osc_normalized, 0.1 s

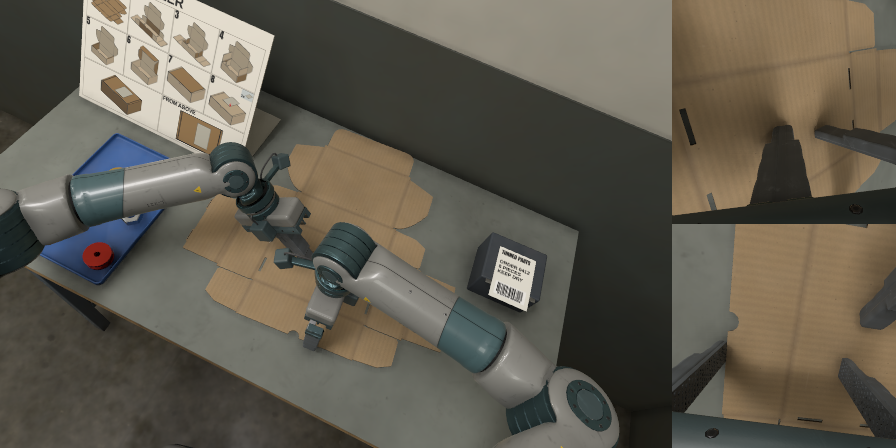R 542 -189 16, 2 0 -100, 99 -15 2, 128. L 636 -138 16, -9 -59 -81, -14 -79 59, 0. Camera 266 -156 806, 51 -2 -86, 20 -97 14

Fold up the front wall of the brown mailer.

[0.004, -0.001, 0.012, 0.000, 0.000, 0.000, -1.00, 0.000, 0.000, 0.000, 0.000, 0.000, 0.000, 1.00]
